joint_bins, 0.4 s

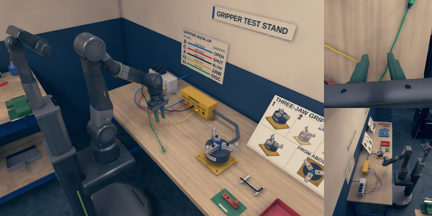R joints -5 10 115 -14 55 96, 371 -82 963, 2 -20 -98, -99 -12 0, 34. Torso joints 405. Base. Camera -210 -913 1764, 47 66 -59, 81 -59 -2

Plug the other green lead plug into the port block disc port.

175 128 137 128 120 130 78 128 128 128 128
